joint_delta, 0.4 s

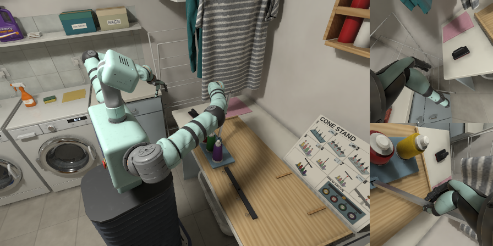R joints 101 13 -85 50 106 -69 -19, 611 71 188, 45 -41 -79, 10 91 -41, 7, tips 13 28 104, 21 47 105, 6 48 105. L joints 28 126 -37 129 88 -47 79, 382 443 227, 0 0 -100, -94 -34 1, 81, tips 13 10 103, 18 -89 104, 3 -90 105. Torso joints 299. Base. Camera -52 -673 861, 38 70 -60, 86 -51 -6

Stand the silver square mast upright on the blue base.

R505554480610435550570493t502514496i498493497m499493497 L500500500501500500500500t500500500 B500500500
